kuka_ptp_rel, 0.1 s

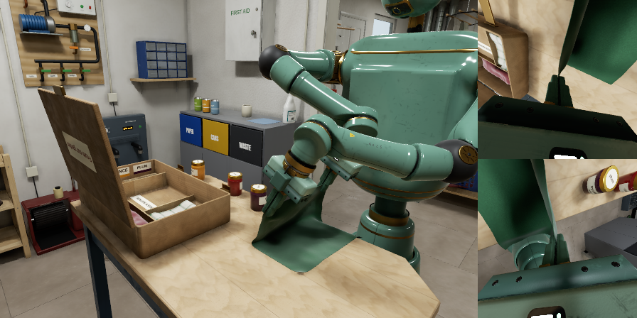R joints 100 5 -120 111 122 -102 136, 321 -79 111, 0 -41 -91, 0 -91 41, 2. L joints 56 -3 -49 67 73 -94 -102, 546 -81 112, 18 -41 -89, 0 91 -42, 2. Torso joints 389. Base. Camera 1045 343 438, -65 -70 -30, -73 68 1

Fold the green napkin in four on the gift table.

R: PTP_REL {A1 -0.20, A2 -0.84, A3 0.08, A4 -0.71, A5 0.22, A6 0.04, A7 0.10}
R: GRIP(0.1)
L: PTP_REL {A1 -0.61, A2 0.96, A3 0.28, A4 1.29, A5 0.34, A6 -0.01, A7 -0.04}
L: GRIP(0.3)
